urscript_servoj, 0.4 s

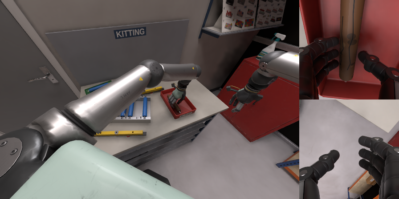R joints 107 27 -123 63 -74 19 137, 678 -307 988, 6 -7 -100, 98 -19 8, 32, tips 0 -26 145, 23 24 146, 0 24 146, -23 24 147. L joints 94 -10 -130 39 -69 34 -85, 655 36 889, -5 5 -100, 68 -73 -7, 32, tips 0 25 144, 23 -25 146, 0 -25 146, -23 -25 146. Torso joints 754. Base. Head 23 48. Camera 130 29 1479, 61 26 -75, 39 -92 0
servoj([1.8719, 0.4701, -2.1414, 1.1018, -1.2902, 0.3323, 2.3853]) # right
rq_move(189) # right
set_thumb([0.000, -0.026, 0.145]) # right
set_index([0.023, 0.024, 0.146]) # right
set_middle([0.000, 0.024, 0.146]) # right
set_ring([-0.023, 0.024, 0.147]) # right
servoj([1.6387, -0.1730, -2.2672, 0.6768, -1.2085, 0.5872, -1.4814]) # left
rq_move(190) # left
set_thumb([0.000, 0.025, 0.144]) # left
set_index([0.023, -0.025, 0.146]) # left
set_middle([0.000, -0.025, 0.146]) # left
set_ring([-0.023, -0.025, 0.146]) # left
set_torso([0.754])
set_base([0.000, 0.000, 0.0000])
set_head([0.3985, 0.8366])

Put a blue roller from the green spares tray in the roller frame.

set_index([0.023, 0.025, 0.146]) # right
set_middle([0.000, 0.025, 0.146]) # right
servoj([1.7260, -0.1404, -2.2253, 0.7526, -1.2628, 0.5972, -1.4810]) # left
rq_move(181) # left
set_thumb([0.000, 0.028, 0.145]) # left
set_index([0.023, -0.026, 0.146]) # left
set_middle([0.000, -0.026, 0.146]) # left
set_ring([-0.023, -0.026, 0.146]) # left
set_base([0.000, 0.000, 0.0001])
